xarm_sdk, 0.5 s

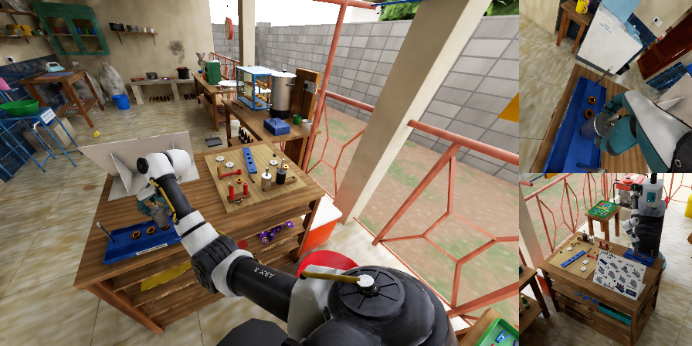R 621 -53 930, 0 0 -100, 54 84 0, 41, tips 14 18 124, 23 75 125, 5 74 126, -10 43 56, -22 42 51. Base. Head -40 36. Camera 89 -59 1432, 59 -52 -62, -64 -76 4
arm.set_servo_cartesian([621.1, -53.3, 930.0, 180.0, -0.3, 147.2])
arm.set_gripper_position(366)
arm.move_thumb(14.0, 18.1, 124.2)
arm.move_index(23.4, 74.6, 125.4)
arm.move_middle(5.4, 74.4, 125.6)
arm.move_ring(-10.0, 43.1, 55.8)
arm.move_little(-22.0, 42.1, 50.9)
base.move(0.0, 0.0, 0.0)
head.move(-40.1, 35.5)

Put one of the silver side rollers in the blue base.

arm.set_servo_cartesian([621.3, -53.1, 910.4, 179.7, -0.2, 147.1])
arm.set_gripper_position(233)
arm.move_thumb(18.0, 52.1, 113.3)
arm.move_index(21.6, 57.1, 121.3)
arm.move_middle(5.4, 57.8, 120.2)
arm.move_ring(-10.2, 43.4, 55.7)
arm.move_little(-21.6, 42.1, 50.8)
